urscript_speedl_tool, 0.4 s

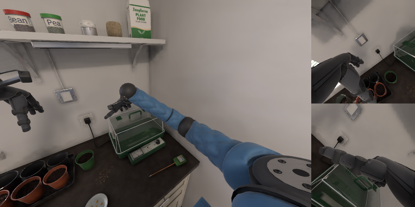R -174 339 518, 7 98 20, -58 -12 80, 41, tips 122 11 54, 28 94 125, 6 44 75, -13 41 67. L -428 213 292, 0 100 0, 57 0 -82, 96, tips 17 13 122, 29 -106 123, 6 -107 125, -18 -107 121. Camera 654, 0 47 88, 100 0 0

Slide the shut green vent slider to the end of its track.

speedl(in_tool([-0.091, -0.090, -0.095, 0.00, 0.00, 0.00]), a=5) # right
rq_move(146) # right
set_thumb([0.000, 0.000, 0.000]) # right
set_index([0.000, 0.000, 0.000]) # right
set_middle([0.000, 0.000, 0.000]) # right
set_ring([0.000, 0.000, 0.000]) # right
speedl(in_tool([0.000, 0.000, 0.000, 0.00, 0.00, 0.00]), a=5) # left
rq_move(0) # left
set_thumb([0.000, 0.000, 0.000]) # left
set_index([0.000, 0.000, 0.000]) # left
set_middle([0.000, 0.000, 0.000]) # left
set_ring([0.000, 0.000, 0.000]) # left
